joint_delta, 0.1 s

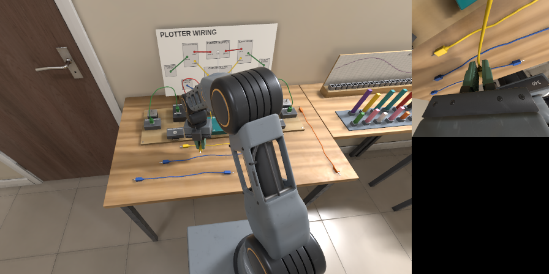R joints -17 37 99 -1 58 -148, 477 124 66, -21 -8 -97, -23 -97 13, 11. Torso joints 471. Base. Head -7 52. Camera 15 158 693, 62 -7 -78, -11 -99 0

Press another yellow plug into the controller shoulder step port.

R457529412379604660489 B500500500
